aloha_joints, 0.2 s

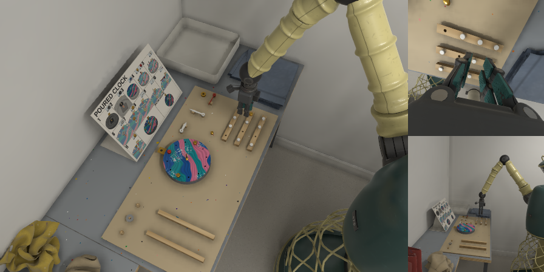R joints 150 25 -21 121 -23 -23 10, 551 -501 124, 0 0 -100, -32 -95 0, 27. Torso joints 669. Base. Camera 616 369 1336, 7 -51 -86, -99 -11 -1
[2.616, 0.433, -0.366, 2.112, -0.407, -0.406, 0.167, 0.24, 0.669, 0.000, 0.000, 0.000]

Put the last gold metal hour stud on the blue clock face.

[2.627, 0.468, -0.428, 2.120, -0.434, -0.388, 0.129, 0.24, 0.669, 0.000, 0.000, 0.000]
